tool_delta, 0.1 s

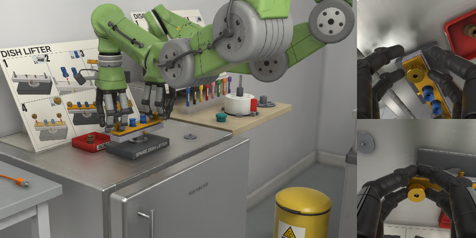R -48 333 1256, 0 100 0, -49 0 -87, 0, tips 18 -4 146, 18 7 146, -18 18 146, -18 -18 146. L -167 330 1145, 0 100 0, -42 0 91, 32, tips 18 24 147, 18 -24 146, -18 -24 147, -18 24 147. Base. Camera 422, 0 27 96, 100 -1 0

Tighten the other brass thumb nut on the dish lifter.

R500500500500500500501t500509496i500487493m500487495r500514495 L498491500500500444501t500500500i500501500m500500500r500500500 B500500500
